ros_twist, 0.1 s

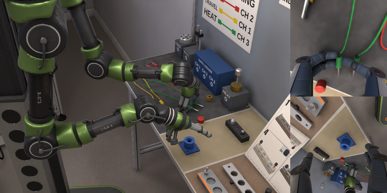R 491 -127 111, 40 30 -87, -90 31 -31, 126, tips 0 -75 146, 12 74 147, -12 74 147. L 541 164 1, 0 0 -100, 68 73 0, 10, tips 0 15 130, 12 -11 131, -12 -12 131. Base. Camera 314 -1042 989, 2 80 -60, 100 -4 -2

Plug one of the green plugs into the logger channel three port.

right_twist: {linear: {x: 0.000, y: 0.000, z: 0.000}, angular: {x: 0.00, y: 0.00, z: 0.00}}
right_gripper: {position: 0.126}
right_thumb: {thumb_x: 0.000, thumb_y: 0.000, thumb_z: 0.000}
right_index: {index_x: 0.000, index_y: 0.000, index_z: 0.000}
right_middle: {middle_x: 0.000, middle_y: 0.000, middle_z: 0.000}
left_twist: {linear: {x: 0.000, y: 0.004, z: 0.006}, angular: {x: 0.00, y: 0.00, z: 0.00}}
left_gripper: {position: 0.000}
left_thumb: {thumb_x: 0.000, thumb_y: 0.000, thumb_z: 0.000}
left_index: {index_x: 0.000, index_y: -0.015, index_z: -0.011}
left_middle: {middle_x: 0.000, middle_y: 0.010, middle_z: -0.008}
cmd_vel: {linear: {x: 0.000, y: 0.000}, angular: {z: 0.00}}
